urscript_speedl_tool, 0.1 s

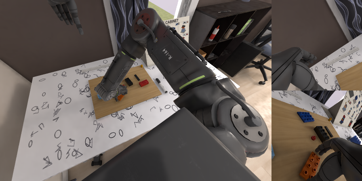R -97 545 349, 0 100 1, 50 -1 87, 71, tips 12 -2 105, 20 81 105, 5 82 106, -8 34 55, -18 33 50. L -211 161 397, 0 100 0, 55 0 -84, 81, tips 13 10 103, 18 -89 104, 3 -90 105, -11 -90 102, -24 -88 86. Base. Head -33 55. Camera 1281, 0 82 58, 100 0 0

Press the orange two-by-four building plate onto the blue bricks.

speedl(in_tool([-0.002, 0.000, 0.018, 0.00, 0.00, 0.00]), a=5) # right
rq_move(29) # right
set_thumb([0.000, 0.000, 0.000]) # right
set_index([0.000, 0.000, 0.000]) # right
set_middle([0.000, 0.000, 0.000]) # right
set_ring([0.000, 0.000, 0.000]) # right
set_little([0.000, 0.000, 0.000]) # right
speedl(in_tool([0.000, 0.000, 0.000, 0.00, 0.00, 0.00]), a=5) # left
rq_move(0) # left
set_thumb([0.000, 0.000, 0.000]) # left
set_index([0.000, 0.000, 0.000]) # left
set_middle([0.000, 0.000, 0.000]) # left
set_ring([0.000, 0.000, 0.000]) # left
set_little([0.000, 0.000, 0.000]) # left
set_base([0.000, 0.000, 0.00])
set_head([0.00, 0.00])
